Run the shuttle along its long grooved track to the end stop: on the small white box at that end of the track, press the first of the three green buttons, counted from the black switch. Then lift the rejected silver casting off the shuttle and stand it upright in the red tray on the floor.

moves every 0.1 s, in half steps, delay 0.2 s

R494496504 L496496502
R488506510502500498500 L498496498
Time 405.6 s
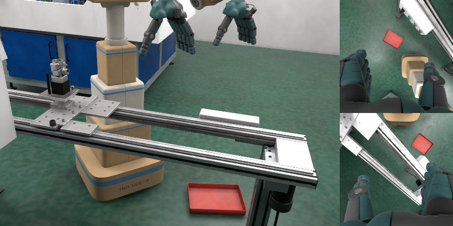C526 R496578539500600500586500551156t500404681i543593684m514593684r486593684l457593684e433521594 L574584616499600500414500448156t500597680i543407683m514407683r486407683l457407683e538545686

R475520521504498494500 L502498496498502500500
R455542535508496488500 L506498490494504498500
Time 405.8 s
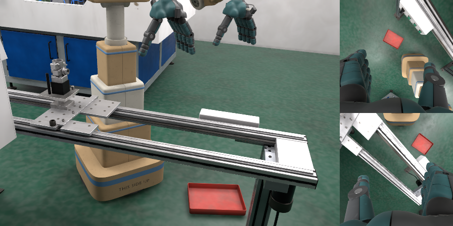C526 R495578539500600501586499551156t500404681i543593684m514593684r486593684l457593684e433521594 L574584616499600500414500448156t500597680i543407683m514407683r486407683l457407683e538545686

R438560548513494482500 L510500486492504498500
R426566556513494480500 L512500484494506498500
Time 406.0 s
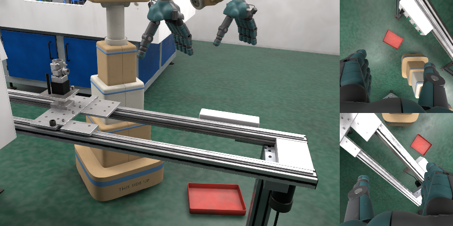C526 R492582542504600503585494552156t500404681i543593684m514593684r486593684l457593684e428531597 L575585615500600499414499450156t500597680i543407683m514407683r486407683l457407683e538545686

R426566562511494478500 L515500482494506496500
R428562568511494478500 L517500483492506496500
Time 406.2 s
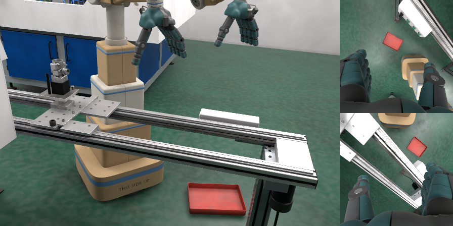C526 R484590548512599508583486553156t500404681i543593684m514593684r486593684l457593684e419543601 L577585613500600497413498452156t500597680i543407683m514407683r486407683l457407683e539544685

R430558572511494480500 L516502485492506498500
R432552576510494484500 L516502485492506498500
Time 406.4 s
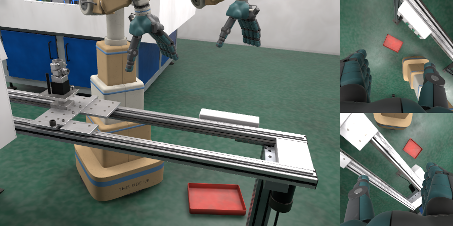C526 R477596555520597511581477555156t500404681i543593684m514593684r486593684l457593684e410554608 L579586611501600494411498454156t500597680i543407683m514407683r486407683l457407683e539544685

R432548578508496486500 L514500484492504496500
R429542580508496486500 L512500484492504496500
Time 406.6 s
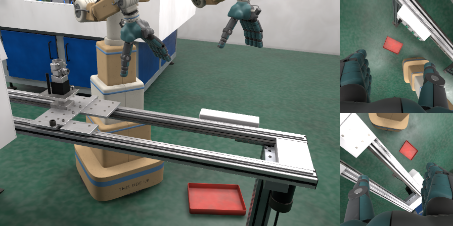C526 R470602563526595515578470556156t500404681i543593684m514593684r486593684l457593684e402562615 L581587609501600491410497456156t500597680i543407683m514407683r486407683l457407683e540543684

R427540582510496486500 L513500482492506496500
R426534578510494490500 L513500482492506498500
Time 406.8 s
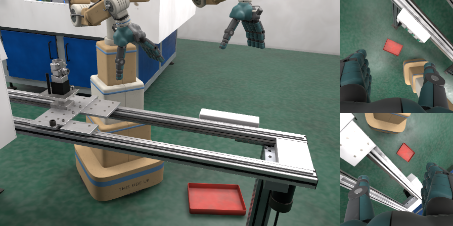C526 R463607572531594517575465556156t500404681i543593684m514593684r486593684l457593684e394568624 L583587607502599489410497458156t500597680i543407683m514407683r486407683l457407683e540542684

R422532578508494492500 L513500482492506498500
R422528576508494494500 L514502484492504496500
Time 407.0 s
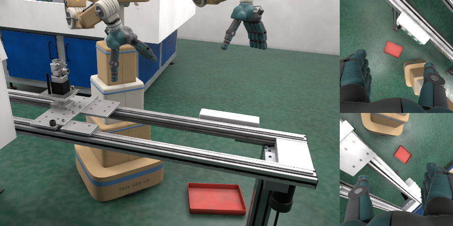C526 R455611580534592521573460556156t500404681i543593684m514593684r486593684l457593684e387572632 L584587605502599486408497460156t500597680i543407683m514407683r486407683l457407683e540541683

R418524575508494494500 L512502484490504496500
R412520571508492496500 L512500484490504496500
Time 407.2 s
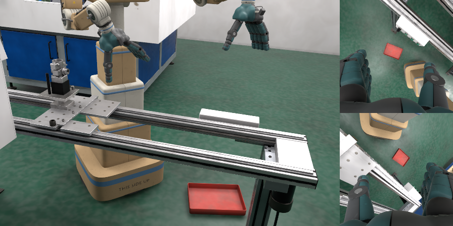C526 R447614588536590523570457557156t500404681i543593684m514593684r486593684l457593684e379574640 L586588603503599483408496462156t500597680i543407683m514407683r486407683l457407683e541541683

R408520565506490498500 L512500484492506496500
R406518559504488500500 L513500482494506496500
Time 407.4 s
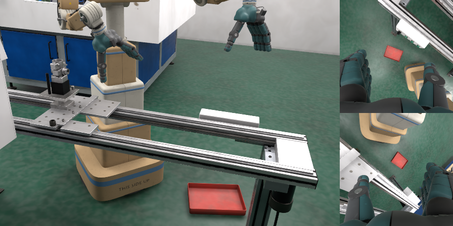C526 R438616596537589526568455557156t500404681i543593684m514593684r486593684l457593684e370575647 L588589601504598480407496464156t500597680i543407683m514407683r486407683l457407683e541540683

R404514557504486502500 L513500482492506498500
R402510553504484504500 L512500484492504498500
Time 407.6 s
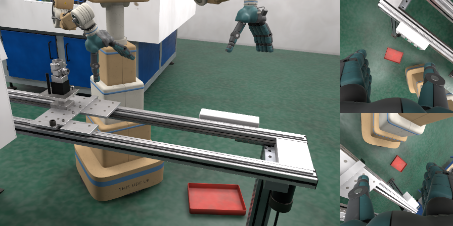C526 R428618603536589529565454560156t500404681i543593684m514593684r486593684l457593684e361575653 L590589599504597478406496466156t500597680i543407683m514407683r486407683l457407683e541539682

R400510551502482504500 L514502486492504496500
R398508551502480504500 L512500484492504496500
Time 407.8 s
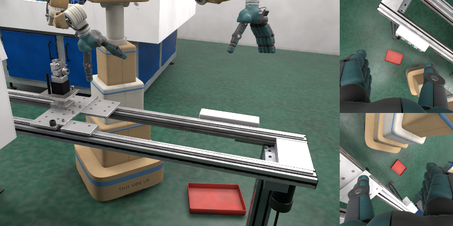C526 R418619608534589531562454563156t500404681i543593684m514593684r486593684l457593684e352573657 L591590597504597475405496468156t500597680i543407683m514407683r486407683l457407683e542538681

R400504549502480504500 L512500486492504496500
R402502551500478506500 L512498484492504496500
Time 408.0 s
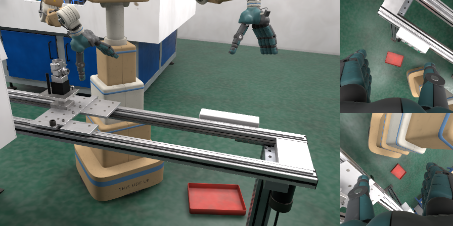C526 R407620614530589534558455568156t500404681i543593684m514593684r486593684l457593684e342570661 L593590595505596472405496470156t500597680i543407683m514407683r486407683l457407683e542538681

R404502555500478506500 L512500486492506496500
R406498561500478506500 L512500486492506496500
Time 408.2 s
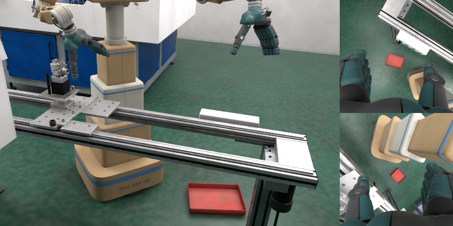C526 R397621619526590536553456572156t500404681i543593684m514593684r486593684l457593684e333566664 L595591594505595470404496472156t500597680i543407683m514407683r486407683l457407683e542537680

R408496565500478504500 L512502486492504496500
R414496569500478504500 L512500486492504496500
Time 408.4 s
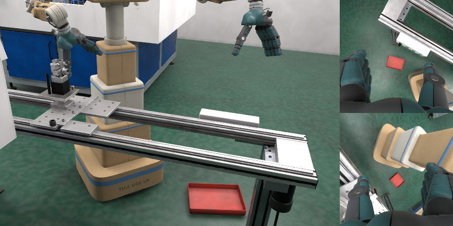C526 R386621626521590538548457577156t500404681i543593684m514593684r486593684l457593684e325561669 L596591592505594467403497474156t500597680i543407683m514407683r486407683l457407683e543536680

R418496575502478504500 L510500486492504496500
R423492580502478504500 L510500486492504496500
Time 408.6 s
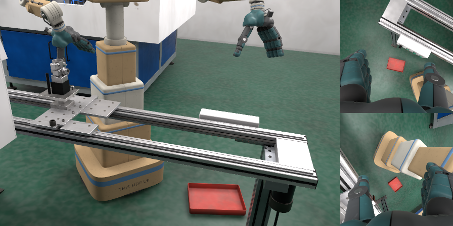C526 R377620633517591539542458580156t500404681i543593684m514593684r486593684l457593684e317554674 L598592590506593464403497476156t500597680i543407683m514407683r486407683l457407683e543535679

R427490586502480502500 L510502486492504496500
R431488588502482502500 L512500486492504496500
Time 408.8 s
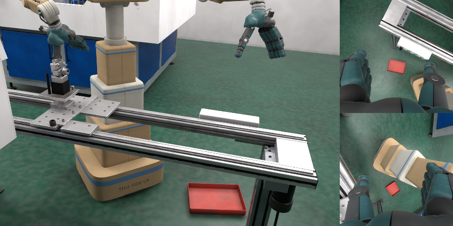C526 R369620641512591541535458583156t500404681i543593684m514593684r486593684l457593684e312548680 L599592588507592462403498478156t500597680i543407683m514407683r486407683l457407683e543535678

R433488590502482502500 L512500488492504496500
R441488582502484502500 L510498488492504496500
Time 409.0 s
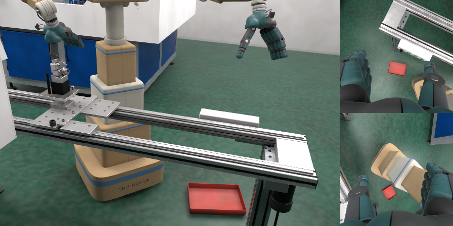C526 R361619651509590542530458586156t500404681i543593684m514593684r486593684l457593684e308540688 L601593586507591459402498479156t500597680i543407683m514407683r486407683l457407683e543534677

R450490568502486502500 L508500490492502496500
R462492551504488502500 L506500492494502496500
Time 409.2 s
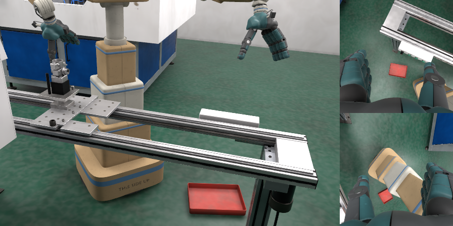C526 R355618660506590543524457587156t500404681i543593684m514593684r486593684l457593684e305532695 L602593585507590457402499481156t500597680i543407683m514407683r486407683l457407683e543533677

R471494537504492502500 L502500496
R481496521502496502500 L500496496
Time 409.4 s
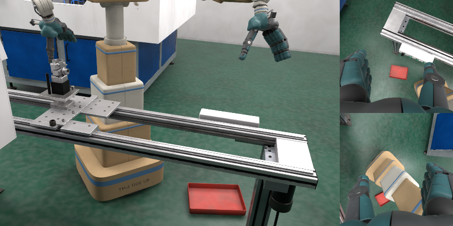C526 R350617666503590544520457588156t500404681i543593684m514593684r486593684l457593684e304527699 L603593584508589455402500482156t500597680i543407683m514407683r486407683l457407683e543533676

hold
R498498502
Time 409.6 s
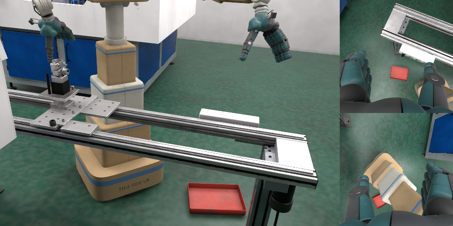C526 R348617668502590544519456588156t500404681i543593684m514593684r486593684l457593684e304525701 L603593583508589454402500482156t500597680i543407683m514407683r486407683l457407683e543532676

hold
hold
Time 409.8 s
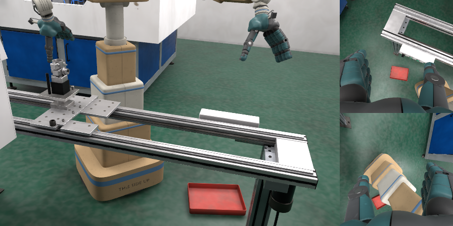C526 R348617668501590544519456588156t500404681i543593684m514593684r486593684l457593684e304525701 L603593583508588454402500482156t500597680i543407683m514407683r486407683l457407683e543532676

hold
hold
R498498502
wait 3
R498500502 L498498502
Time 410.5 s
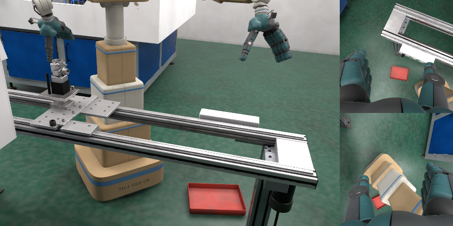C526 R348616668501590545519456588156t500404681i543593684m514593684r486593684l457593684e304525701 L603593583508588454402500482156t500597680i543407683m514407683r486407683l457407683e543533676

R498506502e498510496 L498506502e500506496
R498516502e498520496 L496514502e500516496
R498526502e498530496 L496524502e500526496
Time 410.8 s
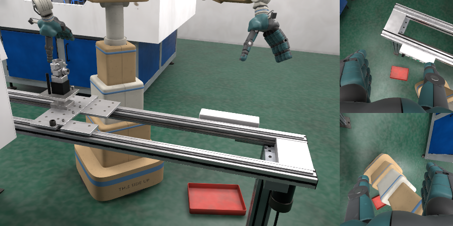C526 R348617668501590545519456588156t500404681i543593684m514593684r486593684l457593684e304525701 L603594583509588454402500482156t500597680i543407683m514407683r486407683l457407683e543533676

R498532502e498538496 L498530502e500532496
R500542500e502546496 L498540502e500538496
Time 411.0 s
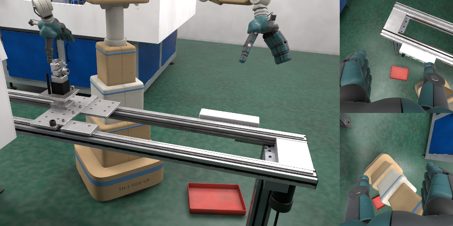C526 R348620668501590545519456588156t500404681i543593684m514593684r486593684l457593684e304528701 L603597583508588454402500482156t500597680i543407683m514407683r486407683l457407683e543536676

R500548500e506552500 L498546502e498540496
R498552502e510556502 L498550502e498540494
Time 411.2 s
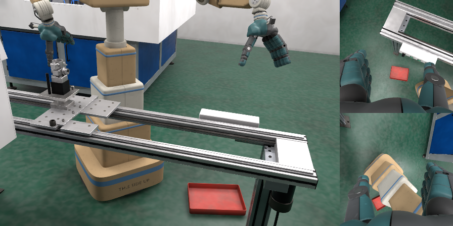C526 R348625668502590545519456588156t500404681i543593684m514593684r486593684l457593684e304533701 L603602583508589454402500482156t500597680i543407683m514407683r486407683l457407683e543541676

R498546502e504550500 L498544502e500540496
R498540502e498544496 L498538502e500540496
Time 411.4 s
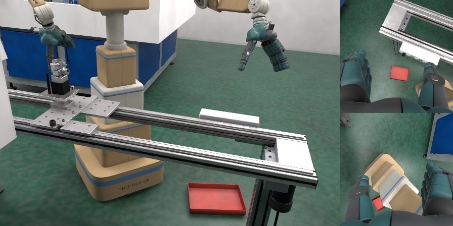C526 R348631668502590545519456588156t500404681i543593684m514593684r486593684l457593684e305538702 L603608583508589454402500482156t500597680i543407683m514407683r486407683l457407683e543545676

R498540502e500544496 L498538502e500540496
R498540502e500544496 L498538502e500540496
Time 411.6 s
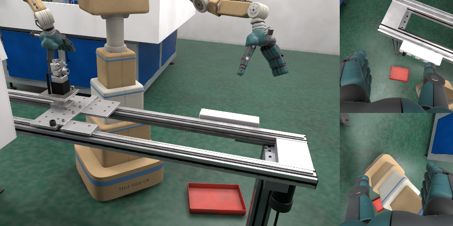C526 R348635668501590545519456588156t500404681i543593684m514593684r486593684l457593684e305543702 L603612583508588454402500482156t500597680i543407683m514407683r486407683l457407683e543550676

R500540500e500544496 L498538502e500540496
R500542500e502546496 L498540502e500540496
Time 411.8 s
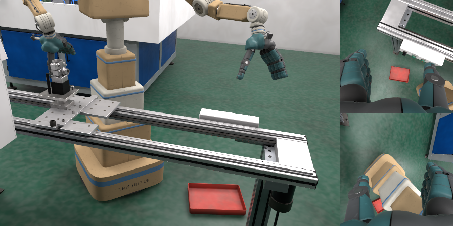C526 R348640668501589545519456588156t500404681i543593684m514593684r486593684l457593684e305548702 L603617583508589454402500482156t500597680i543407683m514407683r486407683l457407683e543555676

R498540502e500544496 L498538502e500540496
R498540502e500544496 L498540502e500540496
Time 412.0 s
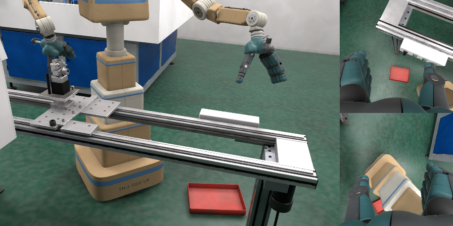C526 R348645668502590545519456588156t500404681i543593684m514593684r486593684l457593684e305552702 L603622583508589454402500482156t500597680i543407683m514407683r486407683l457407683e543560676

R498538502e500542496 L498538502e502540496
R500538502e500542496 L498536502e502540498
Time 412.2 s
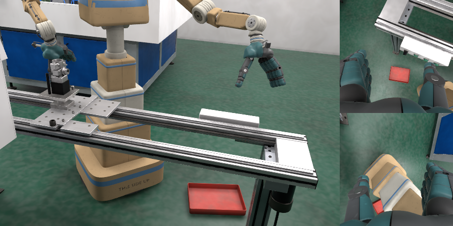C526 R348649668501589545519456588156t500404681i543593684m514593684r486593684l457593684e305556702 L603626583508589454402500482156t500597680i543407683m514407683r486407683l457407683e543564676

R498540502e500542496 L498536502e502540498
R498540502e500542494 L498536502e502540498
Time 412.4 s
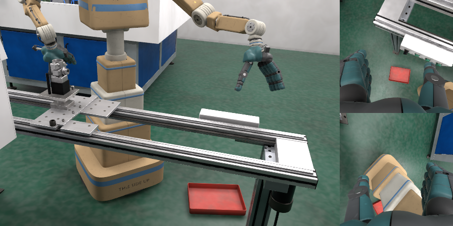C526 R348653668501590545519456588156t500404681i543593684m514593684r486593684l457593684e305561702 L603631583508588454402500482156t500597680i543407683m514407683r486407683l457407683e543569676

R498540500e500542494 L498538502e502542496
R500540500e500542494 L498538502e502542496
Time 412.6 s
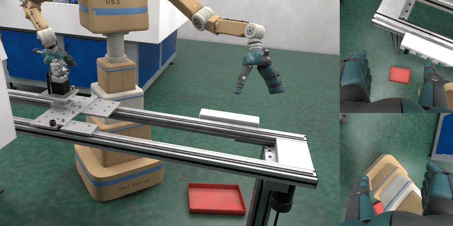C526 R348658669501589545519456588156t500404681i543593684m514593684r486593684l457593684e305565702 L603635583508589454402500482156t500597680i543407683m514407683r486407683l457407683e543574676

R500540502e500542496 L498540502e502542498
R498542502e502544496 L498540502e502544498
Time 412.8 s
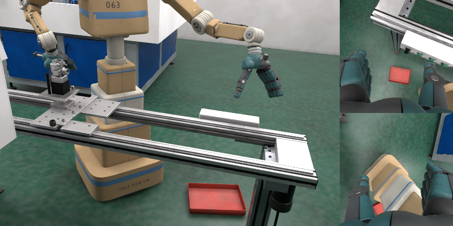C526 R348663668501590545519456588156t500404681i543593684m514593684r486593684l457593684e305569701 L603640583508589454402500482156t500597680i543407683m514407683r486407683l457407683e544579676

R498540502e500542494 L498538502e502542498
R498540502e500542494 L498538502e502542498
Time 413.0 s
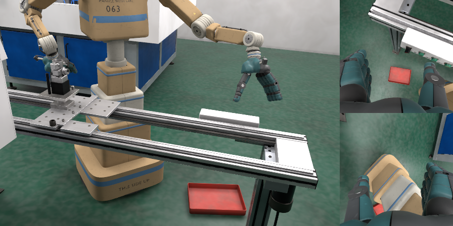C526 R348667669501589545519456588156t500404681i543593684m514593684r486593684l457593684e306573701 L603645583508589454402500482156t500597680i543407683m514407683r486407683l457407683e544584676

R500540500e500542494 L498538502e502542496
R498540500e500542494 L498538502e502542496
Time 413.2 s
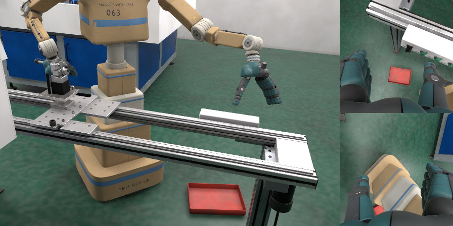C526 R348672669501589545519456588156t500404681i543593684m514593684r486593684l457593684e306578701 L603649583508589454402500482156t500597680i543407683m514407683r486407683l457407683e544589677

R500538500e500540494 L498536500e502542498
R498536502e498536494 L498532500e504542498
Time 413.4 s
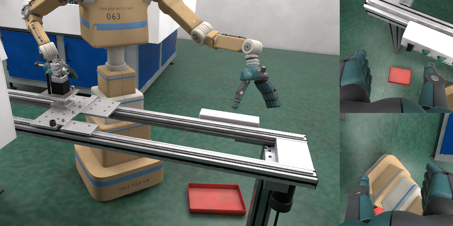C526 R348676668501589545519456588156t500404681i543593684m514593684r486593684l457593684e306582701 L603654584508589454402500482156t500597680i543407683m514407683r486407683l457407683e544594677

R498530502e492530492 L498528502e504542498
R500522502e492524490 L498518502e504534500
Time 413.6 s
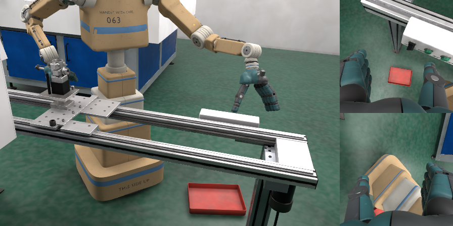C526 R348680668501589545519456588156t500404681i543593684m514593684r486593684l457593684e305585701 L603658583508589454402500482156t500597680i543407683m514407683r486407683l457407683e545599677

R500514500e496516492 L498508500e502518498
hold
